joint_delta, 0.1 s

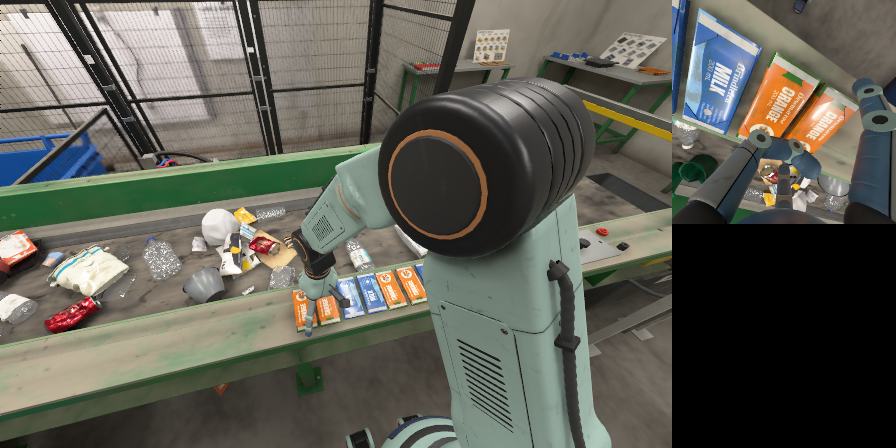R joints -23 21 121 -4 32 -64, 367 164 23, 0 1 -100, -1 100 1, 117, tips 0 27 97, 75 43 144, -74 43 145. Torso joints 286. Base. Camera 52 192 639, 69 -16 -71, -22 -97 0

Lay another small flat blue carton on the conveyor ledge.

R514453499508548492499t500499500i500500500m500500500
